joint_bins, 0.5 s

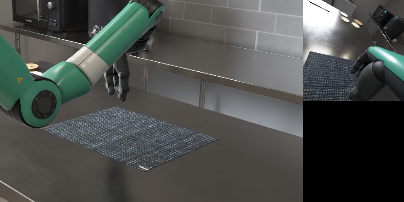R joints -1 34 88 34 -103 -53, 705 127 115, 0 -1 -100, 38 92 -1, 42, tips 21 27 153, 30 89 155, 6 90 154. Camera -206 -850 494, 70 65 -29, 69 -72 4

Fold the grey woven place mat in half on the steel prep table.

97 145 73 134 139 77 93 128 128 128 128 128 128 128 128 128
